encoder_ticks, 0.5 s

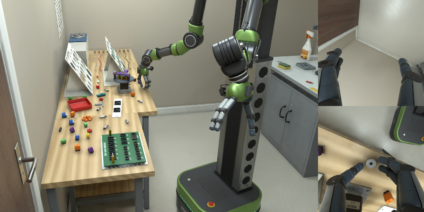R joints 54 0 70 -20 -38 -146, 302 -554 827, -2 7 -100, -26 96 7, 34, tips 0 -26 145, 12 25 147, -12 25 147. L joints 41 37 76 -30 -114 -46, 532 686 1181, 33 34 -88, -94 6 -33, 126, tips 0 75 145, 12 -74 147, -12 -74 147. Torso joints 840. Base. Camera 1102 1327 1654, -40 -81 -43, -90 44 1
2659,2050,2842,1817,1621,383,34,0,-26,145,12,25,147,-12,25,147,2514,2464,2916,1707,754,1525,126,0,75,145,12,-74,147,-12,-74,147,840,0,0,2048

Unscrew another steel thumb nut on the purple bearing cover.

2644,2015,3004,1810,1477,418,33,0,-26,145,12,25,147,-12,25,147,2514,2464,2916,1707,754,1525,126,0,75,145,12,-74,147,-12,-74,147,840,0,0,2048
